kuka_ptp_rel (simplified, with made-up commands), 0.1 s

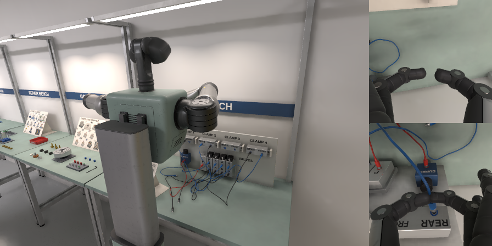R joints 98 -13 -109 81 -71 -5 92, 506 144 231, 26 1 -97, -4 100 0, 0, tips 0 -8 128, 23 78 145, 0 4 130, -23 78 145. L joints 86 75 -98 106 -74 -6 11, 460 432 201, 7 -2 -100, 33 94 0, 11, tips 0 15 129, 23 -103 129, 0 -14 130, -23 -103 129. Torso joints 922. Base. Camera -587 -534 793, 83 47 -31, 48 -87 -5

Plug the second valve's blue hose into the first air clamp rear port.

R: PTP_REL {A1 -0.04, A2 -0.09, A3 -0.10, A4 -0.74, A5 0.13, A6 0.23, A7 -0.61}
L: GRIP(11.8)
